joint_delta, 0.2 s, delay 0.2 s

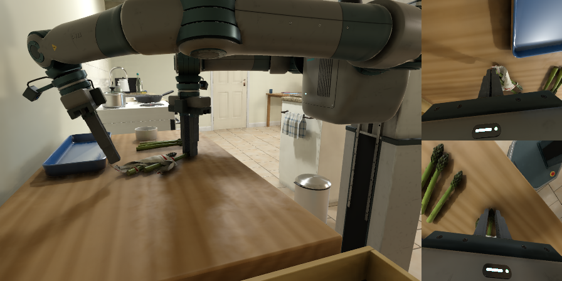R joints 92 16 -96 107 -91 85 -136, 528 4 19, 2 -1 -100, -73 69 -2, 19. L joints 93 15 -100 48 112 -100 -136, 712 154 56, -34 -7 -94, 20 -98 0, 2. Torso joints 669. Base. Camera 539 742 235, -10 -96 -24, -99 11 -2

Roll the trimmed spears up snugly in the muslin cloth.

R500512500522499501510496 L500500500500500500500501 B500500500
